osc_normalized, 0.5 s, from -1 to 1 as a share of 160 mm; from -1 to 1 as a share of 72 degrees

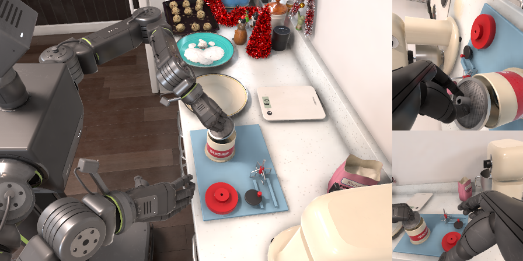R 381 -174 284, 6 76 -65, 100 -5 4, 81, tips 13 -10 103, 18 89 104, 3 90 105, -11 90 102, -24 88 86. L 514 93 134, 58 24 -78, -35 93 2, 4, tips 12 -26 105, 13 -49 105, 6 -37 55, -8 -34 49, -18 -34 45. Base. Camera 439 -471 784, 1 64 -77, 100 -1 0

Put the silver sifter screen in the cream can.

[0.000, 0.000, 0.000, 0.000, 0.000, 0.000, -1.00, 0.000, 0.000, 0.000, 0.000, 0.000, 0.000, 0.000, 0.000, 0.000, 0.000, 0.000, 0.000, 0.000, 0.000, 0.000, 0.004, -0.006, -0.074, 0.000, 0.000, 0.000, 1.00, 0.000, 0.002, 0.000, 0.000, 0.000, 0.000, 0.000, 0.000, 0.000, -0.006, -0.006, -0.004, 0.000, 0.000, 0.000, 0.000, 0.000, 0.000]
